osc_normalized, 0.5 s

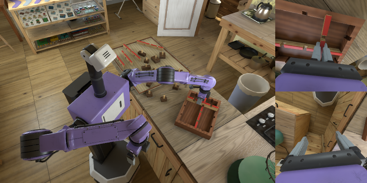R 392 -160 337, 0 0 -100, 0 100 0, 94. L 521 472 84, 0 0 -100, -6 100 0, 11. Base. Camera 546 -408 1067, -35 56 -75, 85 53 0

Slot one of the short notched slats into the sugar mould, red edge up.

[0.000, 0.000, 0.000, 0.000, 0.000, 0.000, -1.00, 0.002, 0.004, -0.029, 0.000, 0.000, 0.000, 1.00, 0.000, 0.000, 0.000]
